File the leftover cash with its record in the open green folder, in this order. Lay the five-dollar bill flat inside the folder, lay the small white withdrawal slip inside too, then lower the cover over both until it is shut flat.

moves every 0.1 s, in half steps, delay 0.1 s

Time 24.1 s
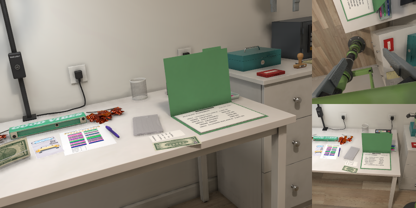C517 R622516569500600500462500593104

hold
R491506495501500502500
R479514486504498502500
R458528470508496504500
R435540455515492506500
R418552440519492510500
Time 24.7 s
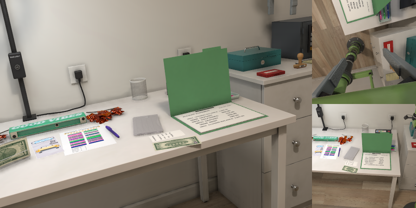C517 R617520566498600504461496592104

R412558433521490514500
R409560429521490516500
R405558430522488518500
R406556429522488521500
R408552428522486524500
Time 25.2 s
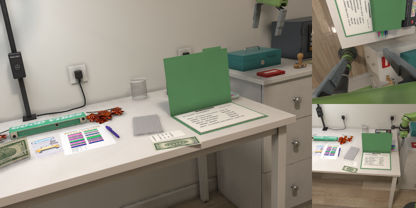C517 R597533550487597521455475586104

R411552428520484525500
R409552429520482525500
R405554430517480525500
R398554431516478526500
R396554432514476527500
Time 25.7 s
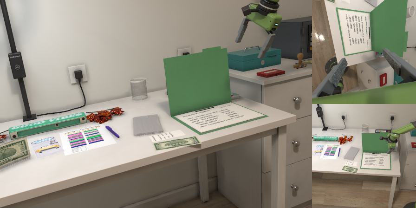C517 R575546533465588533451453573104

R399554435514476527500
R399554433513474526500
R399554430510472525500
R398556425509472526500
R401558423509472526500
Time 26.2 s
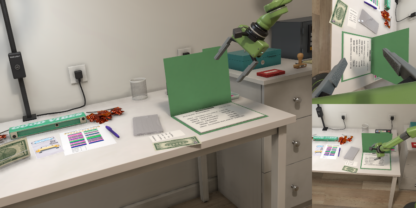C517 R552559517442575532448436557104

R400560421507470525500
R402560420506468526500
R409556429505472525500
R421550441503474523500
R440534458502480519500
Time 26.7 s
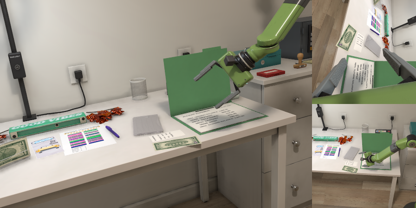C517 R530573499423561520451424542104

R460522476501486514500
R480508491
hold
R496498501
hold
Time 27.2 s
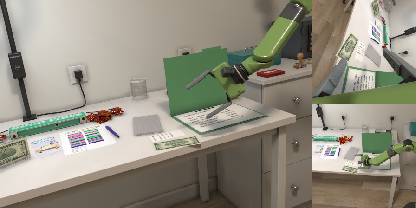C517 R523577494417554514454420538104

hold
hold
R488512502
R475526505
R458544508
R446550510
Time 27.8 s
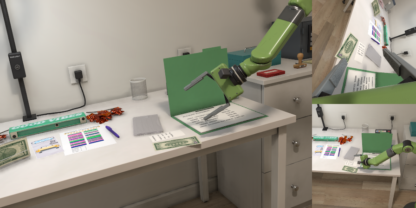C517 R521579495417554514454420538104

R438556512
R442554511
R461550506
R481542502
R494532499
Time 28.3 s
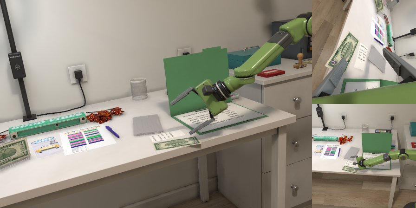C517 R509591497417554514454420538104

R496522498
R503512487
R509506480
R513506474
R510506481
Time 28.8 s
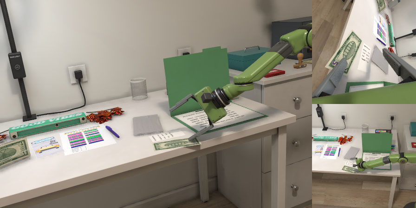C517 R509595495417554514454420538103

R507506487
hold
hold
hold
R502488499
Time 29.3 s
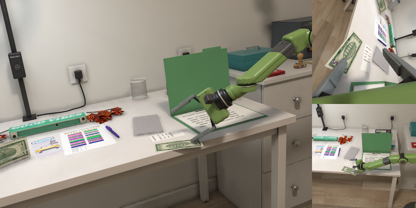C517 R510595492417554514454419538103

R505470496502498499467
R511460486508494501500
R525466474515486503500
R542482463522480505500
R556492457528474509500
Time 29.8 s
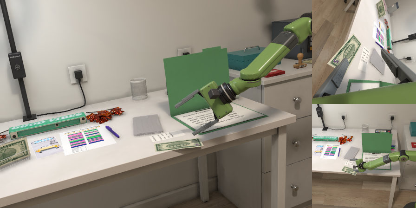C517 R513589489415552513453417530086

R567496459527472511500
R568496466524472511500
R557496475516478507500
R542500482513486503500
R521502491507492502500
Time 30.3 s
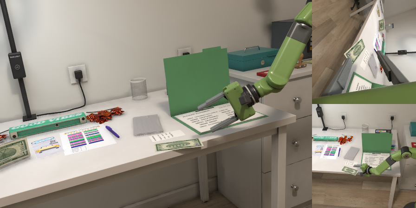C517 R527588482410544504456410504070

hold
hold
hold
hold
R498520501
R494544502
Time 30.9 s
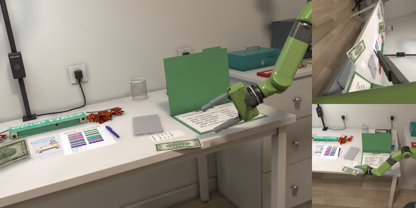C517 R529588481410543503457410501070

R491570502
R487580500
R479574499
R469560500
R459532500
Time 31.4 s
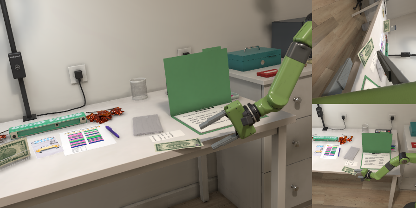C517 R526604481410543503457410501070

R454514501
R456500503
R464500503
R478498502
hold
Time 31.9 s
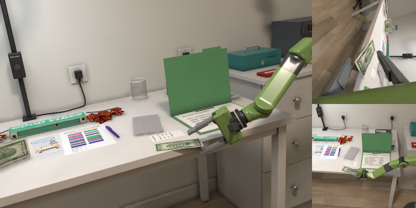C517 R516607481410543503457410501070

hold
R500500500500498500460
R500500500500500500460
R500500500500500500460
R500500500500500500460
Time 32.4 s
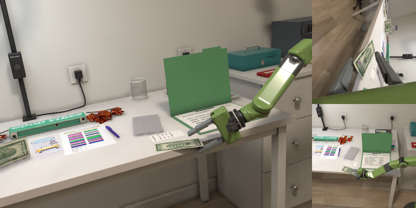C517 R516607482410543503457410501051

R500500500500500500460
R500500500500500500470
hold
hold
hold
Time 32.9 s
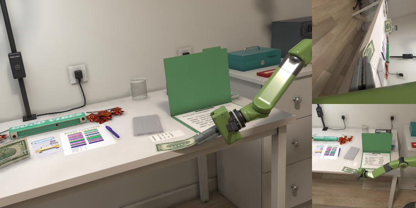C517 R516607481410543502457410501001

hold
R500480500
R503462497
R512442490499508506500
R527444486501518507500
R535452495500530510500
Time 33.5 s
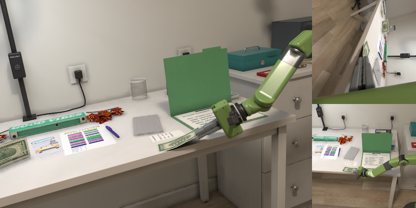C517 R517600480409542505458409502001

R537466517503540510500
R536480541503544510500
R537484558503546507500
R535488572502544506500
R535488578504544505500
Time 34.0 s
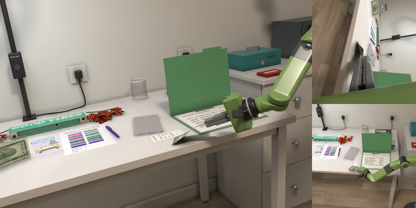C517 R525593487413535534468406513001

R534490586503546503500
R535488590503546503500
R536488595503546503500
R537486593504544502500
R540482591504544502500
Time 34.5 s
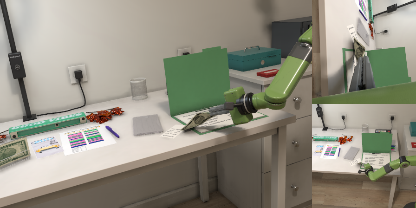C517 R533590508429532563476405521001

R543480588503544503500
R540482578503540503500
R535486562501532502500
R524490542501522502500
R514492527501514502500
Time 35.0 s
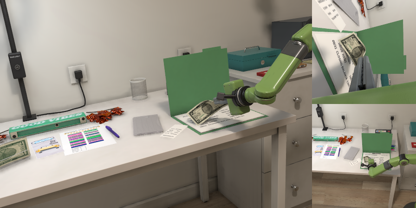C517 R542586526452529582485404525001

hold
hold
R500500500
hold
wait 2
R500520500
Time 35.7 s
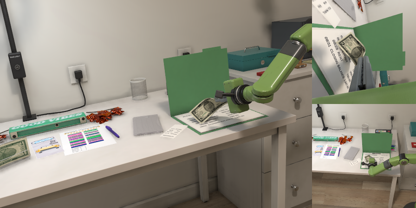C517 R543585528455529585486404525001

R501540502
R501558502
R497558500
R497550500
R498538501
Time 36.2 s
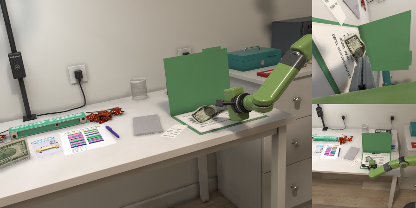C517 R543594528455529585486404525001

R498520501
hold
hold
hold
R500500500500500500540
R500500500500500500540
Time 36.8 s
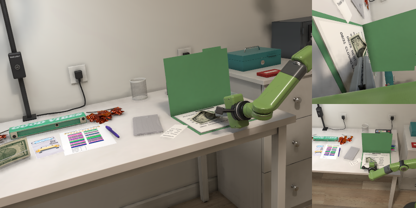C517 R543599529455529585486404525001

R500500500500500500540
R500500500500500500540
hold
hold
hold
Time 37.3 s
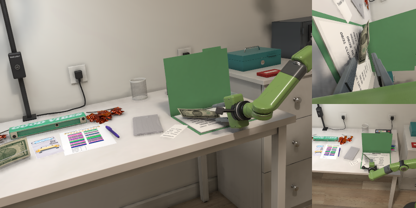C517 R543599529455529585486404525046

hold
hold
R500502500496500498500
R500502500492500496500
R500502503485500494500
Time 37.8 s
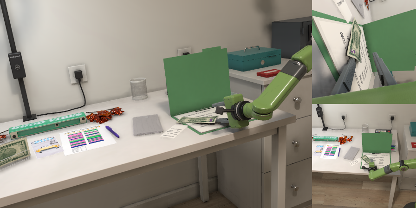C517 R543599528455529584486404526047

R500504503480500491500
R498506504472500484500
R498508504466500481500
R497510505462500479500
R498510504461500480500
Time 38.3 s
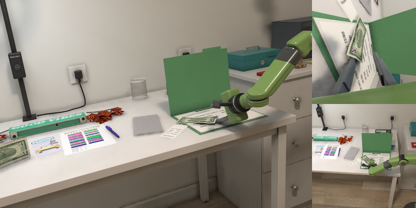C517 R543600529459548577477412542047

R498510501460500479500
R500510500460500479500
R500510500460500479500
R502512499461500480500
R503512497461500480500
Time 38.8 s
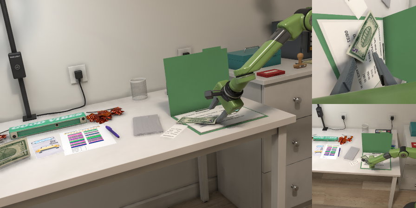C517 R543603530470576557464435567047

R502514496460500479500
R502514493460500479500
R505516491460500479500
R510514481461500480500
R517514473464500481500
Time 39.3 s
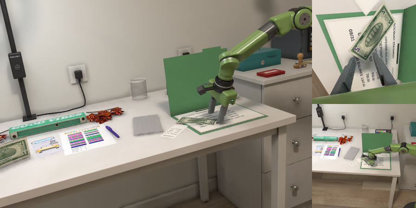C517 R543606528484594530456466583047

R521510460473500486500
R524506457484500493500
R520502461492500496500
R515500475
hold
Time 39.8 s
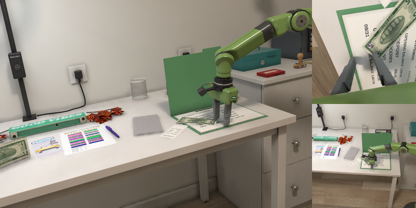C517 R548608520494599511453488588047

R505498496
hold
hold
hold
R497480500500500500460
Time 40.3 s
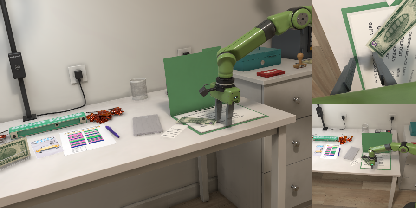C517 R549608519494599510453488588047

R493464501498502504460
R472464510493506513460
R452484523485512523500
R435500535480514529463
R429504537477514532500
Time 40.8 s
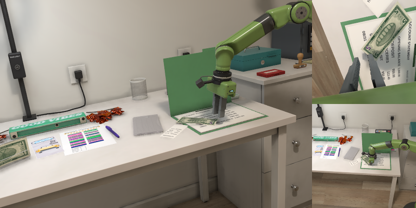C517 R543602521486599505459489590017

R428506538478514533500
R426504539478516533500
R431506538478514530500
R440508534481512528500
R459522526488508520500
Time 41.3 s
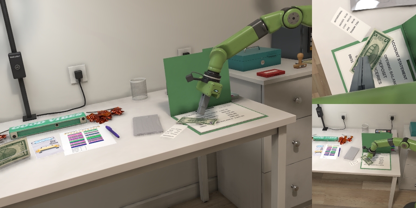C517 R527604530462592491471498596000

R480534514493506511500
R494534505
R497522500
R497510500
hold
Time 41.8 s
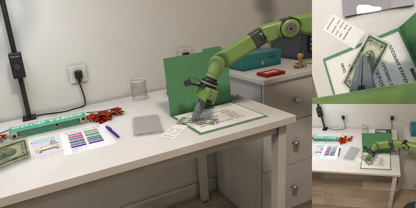C517 R523610533455589488475500597000

hold
hold
R504502502500504500500
R511504504500512500500
R519504508500520500500
R529504510500526500500
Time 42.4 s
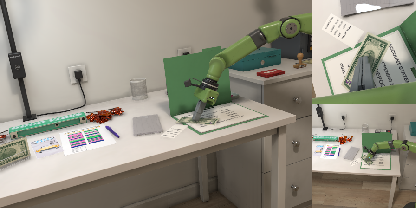C517 R523610533455588490478500597000

R534504513500532500500
R536504512500534500500
R533504509502530499500
R529504507500524497500
R521504506499516498500
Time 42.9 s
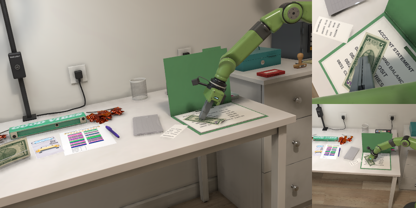C517 R530610536453588501501500600000

R514504504500510500500
hold
hold
hold
R501482502
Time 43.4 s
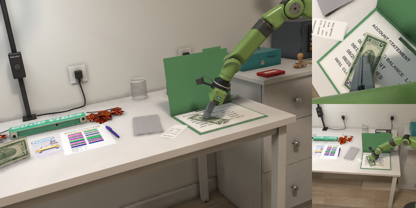C517 R533610536453588504509500600000

R501460502500498500540
R498442504503492503540
R498448504505482506540
R497464503509472511540
R496480501513466516540
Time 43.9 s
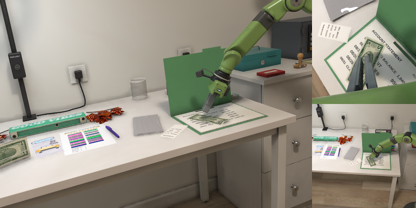C517 R533602537451587503504499600013

R494492499518464516540
R494496499521468516531
R494496499519476513500
R497498500513484510500
R496498498508488507500
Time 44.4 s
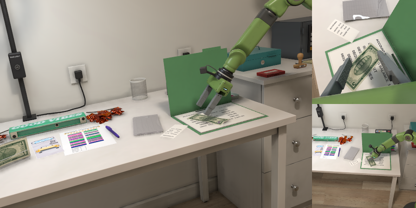C517 R532599537441581500480484597072

R496498498507490505500
R497498500508492504500
R497500503509492505500
R496498501512492506500
R492496499520486509500
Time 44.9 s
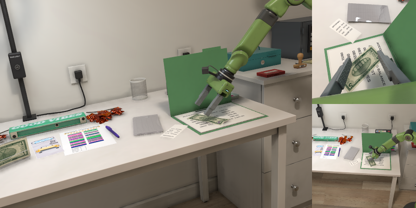C517 R531598537437578501472477593072

R490492498530482512500
R489490499537480511500
R486488496539478513500
R485488494539478510500
R482486491539480510500
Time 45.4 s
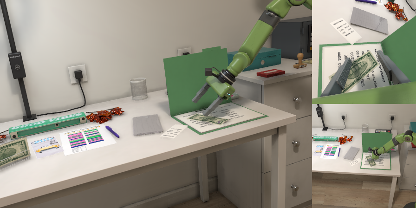C517 R529597536430571508463454581072

R481484487540482508500
R479484484540482508500
R477484478541482506500
R474480472541482506500
R471478464541482506500
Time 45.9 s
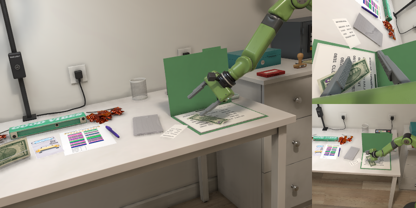C517 R524593533423561518456429555072

R470474460541482506500
R472472456539484507500
R476470458535486505500
R482478468527488504500
R486484480517492502500
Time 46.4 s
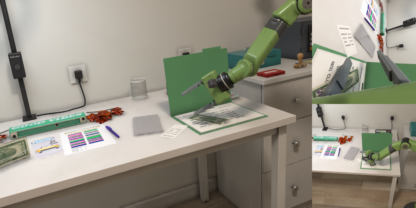C517 R518587524418551525455414524072

R492492491510496502500
R494494492
R496498495503498500500
hold
hold
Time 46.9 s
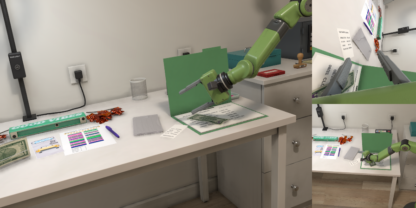C517 R516585521416547526455412515072

hold
hold
R487512506500500500505
R468526511
R448542519
R443548518
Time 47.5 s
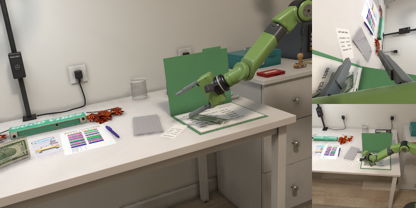C517 R512588522416548526455412514077

R454550514
R474548506
R488536502
R494526499
R495512491501496502500
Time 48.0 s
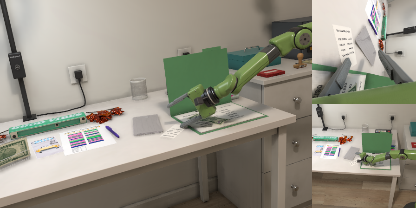C517 R504598524416548526455412514077

R498508478500490500500
R498508463500482500500
R498506450499476498500
R501506438499470498500
R504506429499466498500
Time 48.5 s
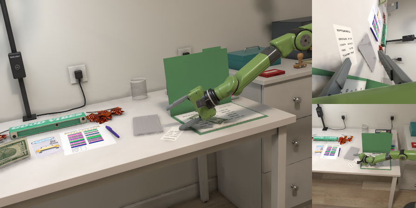C517 R503598518413547516454411508076

R510508427499464498500
R519508431499464498500
R522508435499466498500
R523508440499468498500
R521508450499474498500
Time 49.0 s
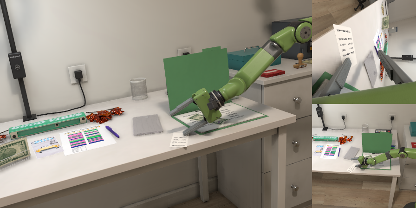C517 R506598502411546493454411496076

R518508462499480496500
R513508474499486496500
R510508484
R508508491499496498500
hold
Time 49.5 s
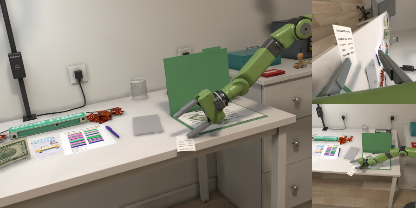C517 R508598496413547482454412490076

hold
hold
R503490497
R506472495500498497490
R520458481500498500500
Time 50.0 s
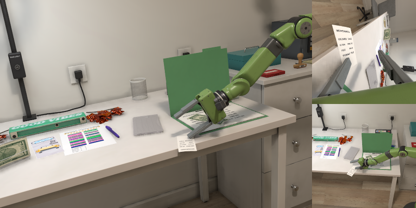C517 R509597495414547481454412490077

R538460464497498503500
R557470443496500508500
R566476436497504513500
R559486442500504513500
R541492459
